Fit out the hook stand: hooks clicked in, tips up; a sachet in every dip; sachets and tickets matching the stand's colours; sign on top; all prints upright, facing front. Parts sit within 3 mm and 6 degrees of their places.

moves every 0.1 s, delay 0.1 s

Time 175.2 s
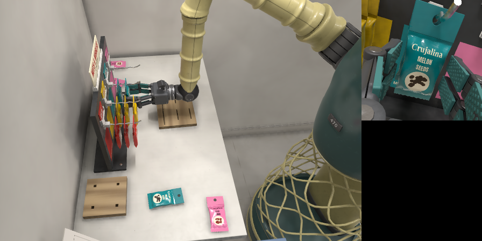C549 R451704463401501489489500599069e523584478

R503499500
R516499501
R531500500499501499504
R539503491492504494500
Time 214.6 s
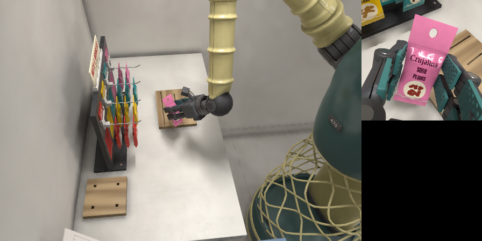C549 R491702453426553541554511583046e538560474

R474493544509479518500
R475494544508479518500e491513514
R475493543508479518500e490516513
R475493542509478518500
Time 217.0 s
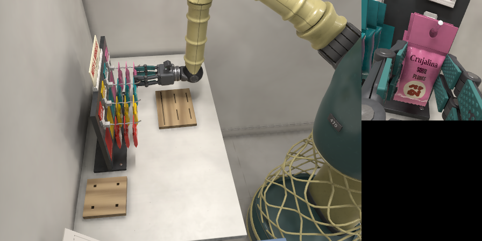C549 R457700488400501490490501600046e527580490

hold
hold
R500500500500500499523
hold
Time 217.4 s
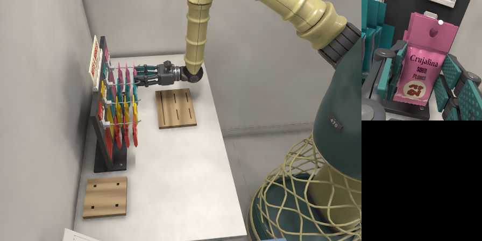C549 R457700488401501490490501600050e527580490

hold
hold
hold
R510499500
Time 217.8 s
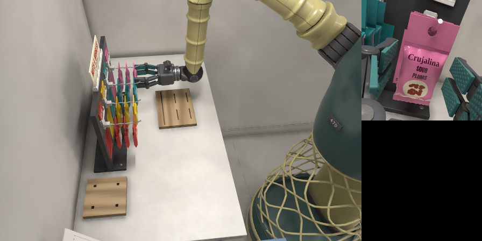C549 R457700488401502490490501600070e527580490

R526499502
R539495504
R547490504
R543488503
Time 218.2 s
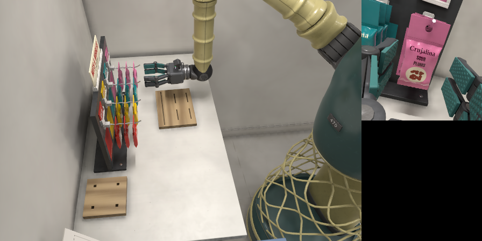C549 R472698490400502490490501600069e530577492

R533489502
R520493502
hold
hold
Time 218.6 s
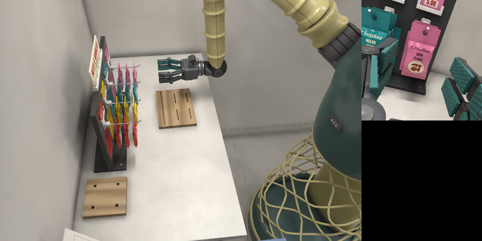C549 R481695491401502490490501600069e532574494

hold
hold
hold
hold
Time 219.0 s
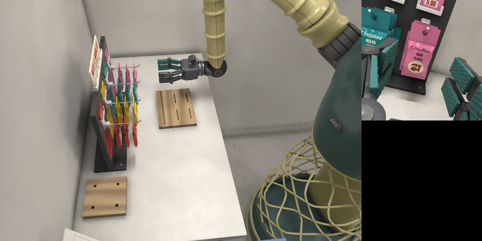C549 R481695491401502490490501600069e532574494

hold
hold
hold
hold
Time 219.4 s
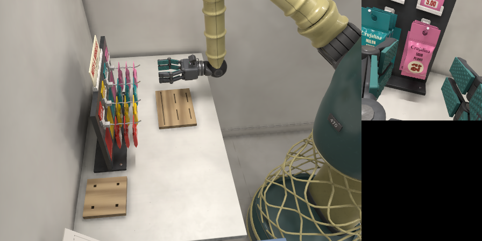C549 R481695491401502490490501600069e532574494

done
